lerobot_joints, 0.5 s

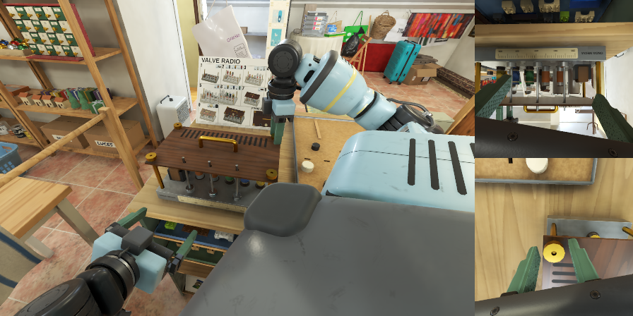R joints 11 78 37 111 87 -115 -24, 348 -535 1004, -2 0 -100, -64 77 1, 39. L joints 106 14 -98 117 -156 40 -130, 411 -170 954, 33 -83 -45, 94 26 20, 110. Torso joints 411. Base. Head -55 40. Camera 160 -70 1327, 44 -63 -64, -82 -57 0
{"right_j1.pos": 11.1, "right_j2.pos": 78.5, "right_j3.pos": 36.8, "right_j4.pos": 111.5, "right_j5.pos": 87.1, "right_j6.pos": -114.8, "right_j7.pos": -23.7, "right_grip.pos": 36, "left_j1.pos": 106.5, "left_j2.pos": 14.5, "left_j3.pos": -98.3, "left_j4.pos": 116.8, "left_j5.pos": -156.5, "left_j6.pos": 39.9, "left_j7.pos": -129.8, "left_grip.pos": 100, "t1.pos": 411.3, "forward.pos": 0.0, "left.pos": 0.0, "turn_left.pos": 0.0, "pan.pos": -55.0, "tilt.pos": 39.9}

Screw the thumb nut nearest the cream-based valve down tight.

{"right_j1.pos": 11.0, "right_j2.pos": 78.2, "right_j3.pos": 37.0, "right_j4.pos": 111.5, "right_j5.pos": 86.9, "right_j6.pos": -115.1, "right_j7.pos": -23.7, "right_grip.pos": 29, "left_j1.pos": 106.5, "left_j2.pos": 14.5, "left_j3.pos": -98.3, "left_j4.pos": 116.8, "left_j5.pos": -156.5, "left_j6.pos": 39.9, "left_j7.pos": -129.8, "left_grip.pos": 100, "t1.pos": 411.3, "forward.pos": 0.1, "left.pos": 0.0, "turn_left.pos": 0.0, "pan.pos": -54.9, "tilt.pos": 39.9}
